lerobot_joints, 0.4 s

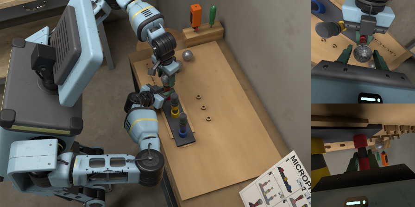R joints 108 8 -102 108 13 -62 86, 504 145 77, 69 56 -46, -63 78 -1, 28. L joints 144 31 -112 100 -68 80 -83, 500 142 160, 0 1 -100, -56 83 1, 62. Torso joints 405. Base. Camera 430 -739 1291, 1 56 -83, 99 -11 -6
{"right_j1.pos": 108.4, "right_j2.pos": 8.5, "right_j3.pos": -102.1, "right_j4.pos": 108.3, "right_j5.pos": 13.4, "right_j6.pos": -61.6, "right_j7.pos": 85.8, "right_grip.pos": 25, "left_j1.pos": 143.8, "left_j2.pos": 30.8, "left_j3.pos": -111.8, "left_j4.pos": 100.0, "left_j5.pos": -68.4, "left_j6.pos": 79.8, "left_j7.pos": -83.2, "left_grip.pos": 56, "t1.pos": 404.6, "forward.pos": 0.0, "left.pos": 0.0, "turn_left.pos": 0.0}

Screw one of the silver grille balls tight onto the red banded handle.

{"right_j1.pos": 108.2, "right_j2.pos": 8.5, "right_j3.pos": -102.3, "right_j4.pos": 108.1, "right_j5.pos": 13.3, "right_j6.pos": -61.5, "right_j7.pos": 85.9, "right_grip.pos": 16, "left_j1.pos": 148.5, "left_j2.pos": 29.0, "left_j3.pos": -118.4, "left_j4.pos": 100.1, "left_j5.pos": -64.5, "left_j6.pos": 75.0, "left_j7.pos": -36.4, "left_grip.pos": 56, "t1.pos": 405.7, "forward.pos": 0.0, "left.pos": 0.0, "turn_left.pos": 0.0}
